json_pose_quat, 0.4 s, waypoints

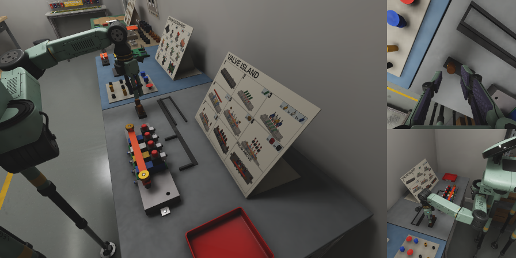R 549 309 96, 0 -1 -100, 50 -87 0, 39. Base. Camera 500 -524 517, 27 72 -64, 91 -40 -6
{"arm": {"position": [0.549, 0.309, 0.096], "rotation": [0.002, 0.966, 0.260, -0.002], "gripper": 0.039}, "base": [0.000, 0.000, 0.000]}

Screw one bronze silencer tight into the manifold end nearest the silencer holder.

{"arm": {"position": [0.551, 0.310, 0.053], "rotation": [0.001, 0.965, 0.264, -0.002]}}
